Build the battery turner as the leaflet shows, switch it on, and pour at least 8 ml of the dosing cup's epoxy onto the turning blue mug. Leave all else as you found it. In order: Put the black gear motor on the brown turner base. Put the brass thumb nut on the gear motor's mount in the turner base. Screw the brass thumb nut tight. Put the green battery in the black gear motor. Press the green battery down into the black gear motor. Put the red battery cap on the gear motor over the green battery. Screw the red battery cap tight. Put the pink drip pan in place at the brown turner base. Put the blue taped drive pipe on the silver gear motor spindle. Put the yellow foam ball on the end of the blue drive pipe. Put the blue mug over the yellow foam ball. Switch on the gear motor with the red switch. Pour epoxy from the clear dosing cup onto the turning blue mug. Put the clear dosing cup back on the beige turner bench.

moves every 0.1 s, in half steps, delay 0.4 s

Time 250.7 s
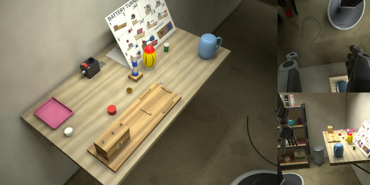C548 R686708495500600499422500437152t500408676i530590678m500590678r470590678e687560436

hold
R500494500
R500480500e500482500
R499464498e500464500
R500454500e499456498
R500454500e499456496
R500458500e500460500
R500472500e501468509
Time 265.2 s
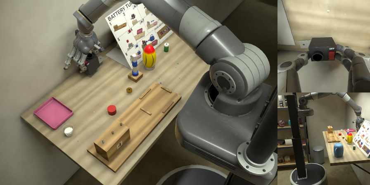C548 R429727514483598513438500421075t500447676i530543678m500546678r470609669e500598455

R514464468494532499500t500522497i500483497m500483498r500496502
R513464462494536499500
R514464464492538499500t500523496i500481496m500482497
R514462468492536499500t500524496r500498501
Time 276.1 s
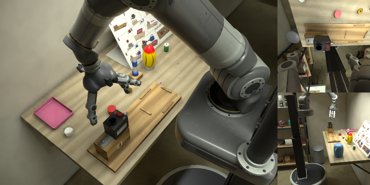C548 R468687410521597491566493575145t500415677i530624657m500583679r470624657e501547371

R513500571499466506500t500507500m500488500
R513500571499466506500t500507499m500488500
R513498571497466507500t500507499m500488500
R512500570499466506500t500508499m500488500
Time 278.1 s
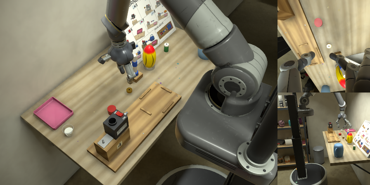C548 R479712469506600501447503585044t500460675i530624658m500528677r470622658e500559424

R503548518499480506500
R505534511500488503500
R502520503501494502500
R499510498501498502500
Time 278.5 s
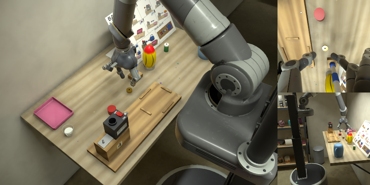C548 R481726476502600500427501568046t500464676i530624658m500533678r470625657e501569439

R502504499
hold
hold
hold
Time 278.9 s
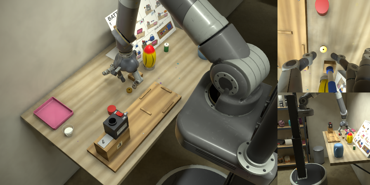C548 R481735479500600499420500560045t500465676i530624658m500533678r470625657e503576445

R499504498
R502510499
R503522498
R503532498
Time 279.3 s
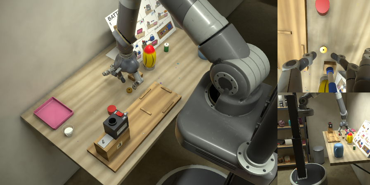C548 R482735478499600500420500560045t500465676i530624658m500533678r470625657e503576446

R500538497
R500538500t500504500m500497500
R500530500t500511500m500489500
R500518500t500511500
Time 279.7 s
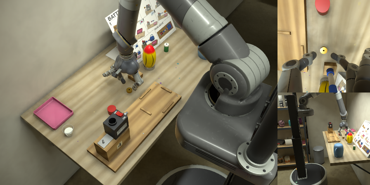C548 R482738478499600500420500560045t500465676i530624658m500533678r470625657e502578447

Rt500511500m500489500
R499504498t500503499m500497499
Rt500507497i500497502m500489496r500494505
R500502500t500512496i500493506m500481493r500493506
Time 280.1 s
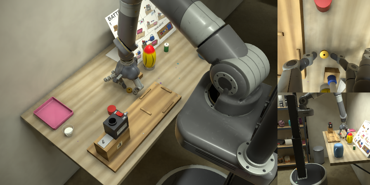C548 R482746478500600499420500560039t500468676i530624658m500530678r470625657e501584449

R500488500t500514496i500491508m500480493r500493506
R500472500i500492506r500492506
R500464500i500494504m500481493r500492506
R500466500i500495504r500492506
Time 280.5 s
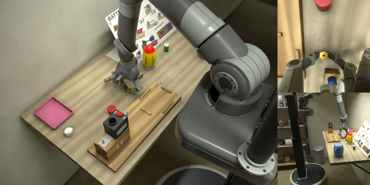C548 R482746478500600499420500560025t500474675i530623658m500523677r470624658e500585449

R498480501i500494504r500492505
Ri500494504r500492505
R500500500i500496502r500492505
Ri500498501r500492505
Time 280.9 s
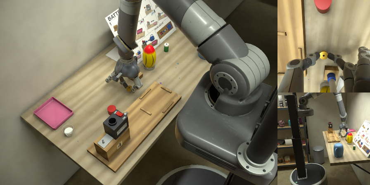C548 R482741478499600500420500560022t500476675i530612668m500522677r470614665e502581448

R500496500i500498501
R500484500i500496502r500497502
R499468498500498500500
R500444497500496500500
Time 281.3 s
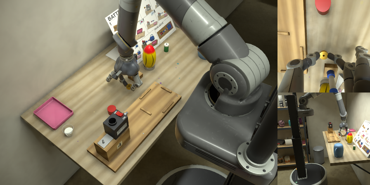C548 R482739478499600500420500560022t500476675i530605672m500522677r470605671e502579447

R502420496500494500500i500497502r500501499e515438462
R502402499499492498500e521428453
R498394501499490498500
R502394503499490498500i500500499r500498500
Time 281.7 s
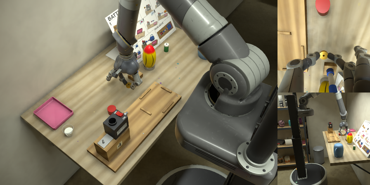C548 R482735478499600500419500559022t500476675i530602673m500522677r470600675e503576446

R502396503499492498500
R501402494499492498500i500500499r500496501
R497410485499492498500i500496501r500496502
R490434461499490498500
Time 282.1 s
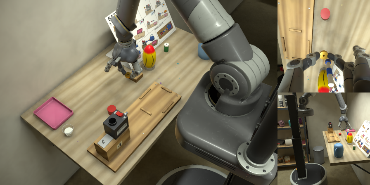C548 R482715477499600500416499554022t500476675i530599675m500522677r470600674e508561437

R483458434499490498500
R475482412499492498500
R473496402500492500500
R472502397500490500500
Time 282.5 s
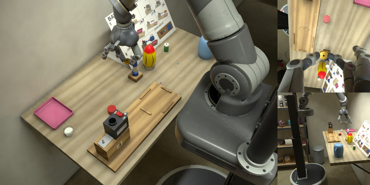C548 R482694476499600500413499549022t500476675i530598675m500522677r470596675e517547427

R472502397499490498500
R472500397499492498500
R471500396499492498500
R471500396498490501500
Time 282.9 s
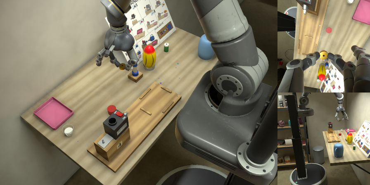C548 R477688459499600500410499543022t500476675i530595676m500522677r470594676e519541416

R473498395498490501500
R474500396500492500500
R472500397500492500500
R471500399497490500500
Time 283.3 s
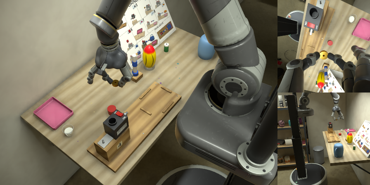C548 R471688436500600500407500537022t500476675i530595676m500522677r470594677e517539405

R471502403497490500500
R475518415500490500500
R482538432500492500500
R490564458498492501500
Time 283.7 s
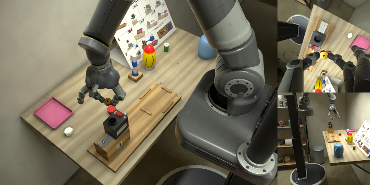C548 R465688413500600500405500530022t500476675i530595676m500522677r470594677e516538395

R495580482498492501500
R500578497498494501500
R503564500498496501500
R503542500
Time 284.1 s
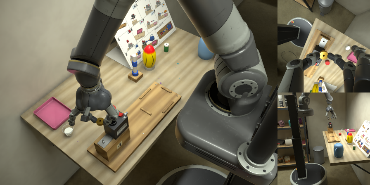C548 R460693394501600500403501523022t500476675i530595676m500522677r470594677e510540387

R503522500
R501508502
hold
hold
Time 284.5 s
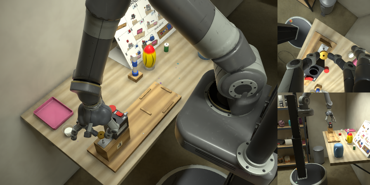C548 R459709392501600499402501519022t500476675i530595676m500522677r470594677e497550388

R500500500501498502500
R502502499
R500510497
R500516497
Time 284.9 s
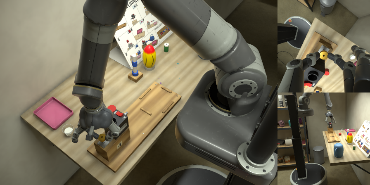C548 R459712392500600499402500518022t500476675i530595676m500522677r470594677e495552389

R499520498501498502500
R500522500
R502518499500500500500
R502514499500506500500
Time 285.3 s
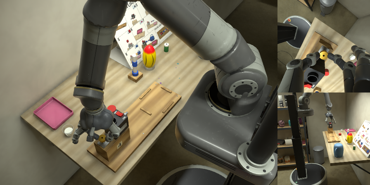C548 R459714391500600500402500518022t500476675i530595676m500522677r470594677e494552388

R499506498500536500500
R500502497500566500500
R500502497500580500500
R498502497500584500500t500510497m500485495
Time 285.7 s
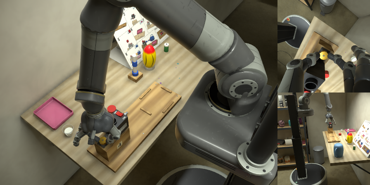C548 R459718392499600500402499518022t500476675i530595676m500522677r470594677e491556388

R499504498500584500500t500503499m500495499
R499502498500578500500t500499500m500501500
R499502498500548500500t500497500m500502500
Rt500497500m500502500
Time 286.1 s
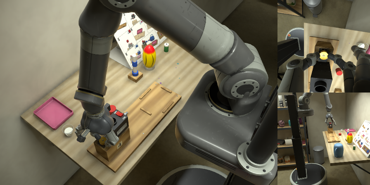C548 R459718391499600500421499562022t500476675i530595676m500522677r470594677e491556384

R501502502500492500500
R504502502500478500500t500498500i500502499m500501500r500502499
R505502504500472500500
R503502505500470500500
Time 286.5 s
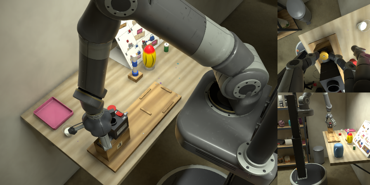C548 R459718391500600501456499590027t500474675i530595676m500524678r470594677e490557379

R502502503500468500500i500509496r500509495
R503502505500468500500t500499500i500518490m500501500r500517491
R503502505500470500500i500518490r500517490
R500502503500474500500i500515490r500516489
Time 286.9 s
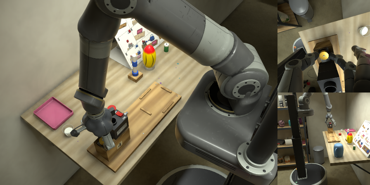C548 R459719391500600501442499581030t500472675i530596675m500525678r470596676e490557381

R485500503500486500500i500512491m500501500r500513490
R472500502t500499500i500509493r500511492
R468500488i500506495
R471500476t500503500
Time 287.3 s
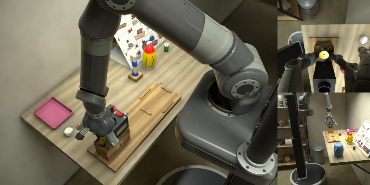C548 R460719392500600501424499565031t500472675i530613666m500526678r470612667e490557384

R499500467t500505500
R531500468i500503497r500502498
R541500493t500502500
R534500520t500500499
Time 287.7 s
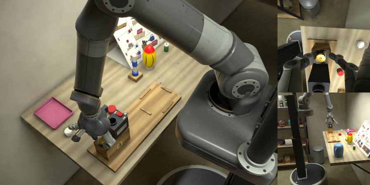C548 R455719391500600500422500562037t500467676i530624658m500527678r470623658e489558383

R531502534t500499500r500503497
R529502538m500493499
R501500536m500491499
R471502532m500492499
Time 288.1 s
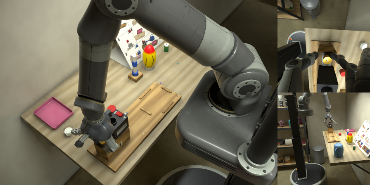C548 R460719387499600501422498562038t500471676i530622660m500532679r470622659e490557380

R460504509m500497500
R466502480m500501500
R466502465
R466500462t500505499m500502500
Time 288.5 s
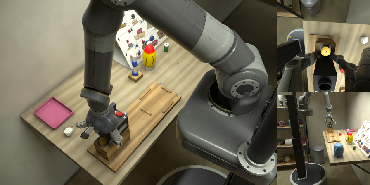C548 R462719395499600501422499562033t500471676i530622659m500527678r470622659e490556387

R495500465t500507498
R527500469
R530500479t500504499
Rt500500501
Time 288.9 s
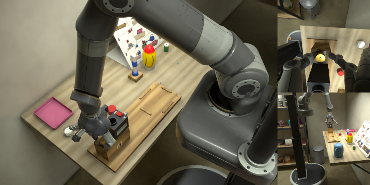C548 R455720391500600500422500562037t500466677i530622659m500526678r470622659e488559384

R503502498t500499501
hold
R506502501t500499500m500496499
R515500514t500499500m500495499
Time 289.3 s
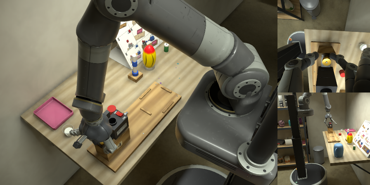C548 R458719385499600501422499562035t500472675i530622659m500531679r470622659e489558379

R526500531m500494499
R534500538m500493499
R534500538m500492499
R504500537m500490498
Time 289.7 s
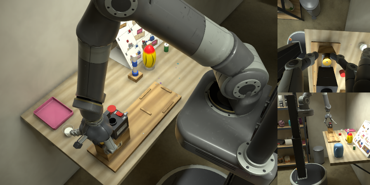C548 R458719386499600501422499562036t500471676i530622659m500531678r470622659e490557379

R473500531m500491499
R461502507m500498500
R468500478m500503501
R468500464
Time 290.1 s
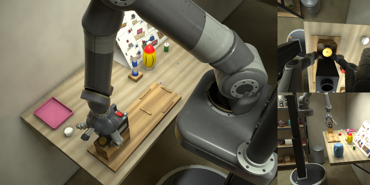C548 R464719393499600501422499562034t500471676i530622659m500528678r470622659e491556385

R467500460t500504499m500504500
R496500463t500505499
R533500470t500505499
R544498494t500502500
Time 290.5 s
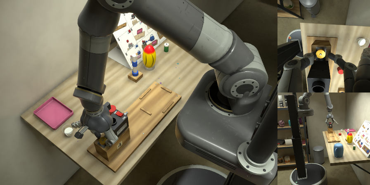C548 R458719393500600500422500562034t500467677i530622659m500524678r470622659e489558386

R534498520t500500499
R531502534t500499500m500494499
R531502537m500491498
R504500537m500490498
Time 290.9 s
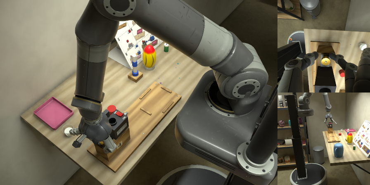C548 R458719386499600501422499562036t500471676i530622659m500530679r470622659e489558380

R472500534m500491498
R460500509m500497500
R465500478m500501500
R469498463m500503501
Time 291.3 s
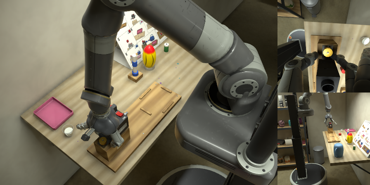C548 R464719393499600501422499562036t500471676i530622659m500530678r470622659e491556385

R468500461t500504499
R495500465t500505499
R531498468
R541498493t500501500
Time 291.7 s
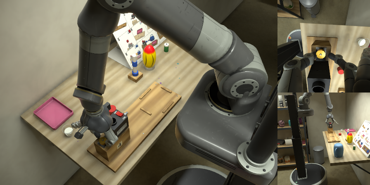C548 R458719393500600500422500562035t500467677i530622659m500525677r470622659e489558386

R532502522
R530504535
R530502540m500493498
R503500539m500491498
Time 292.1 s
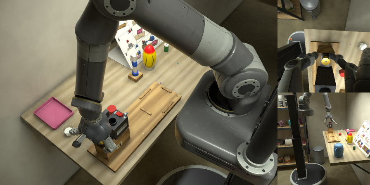C548 R458719386499600501422499562036t500471676i530622659m500530679r470622659e490557380

R472500534m500492498
R461502507m500498500
R467500477m500501500
R468498461
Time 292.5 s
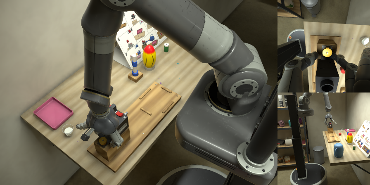C548 R464719393499600501422499562035t500471676i530622659m500529678r470622659e491556385

R467500460
R495502462t500505499m500501501
R531500468
R541498493t500501500
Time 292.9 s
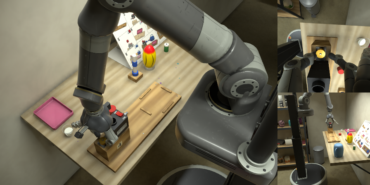C548 R458719393500600500422500562036t500467677i530622659m500526678r470622659e489558386

R534500520
R532504536m500495498
R535504539m500493498
R507500539m500491498
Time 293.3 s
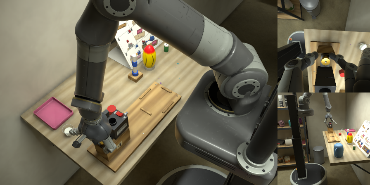C548 R458719386499600501422499562036t500471676i530622659m500530679r470622659e489558380

R475500534m500492498
R461500507m500497500
R465500478m500501500
R469498463m500502501
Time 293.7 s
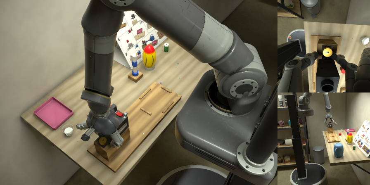C548 R464719393499600501422499562036t500471676i530622659m500530678r470622659e491556385

R468498461
R494500463t500504499
R528502463t500504499
R529498475t500501500
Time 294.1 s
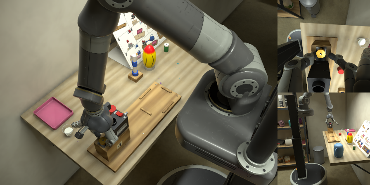C548 R458719393500600500422500562035t500467677i530623659m500526678r470622659e489558386

hold
R502502499
R502502499m500493498
R506500501m500492498
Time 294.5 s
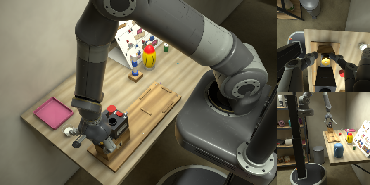C548 R458719385499600501422499562037t500471676i530623659m500531679r470622659e489558380

R515500514
R523500530m500490497
R532500536m500490497
R532500536m500489497
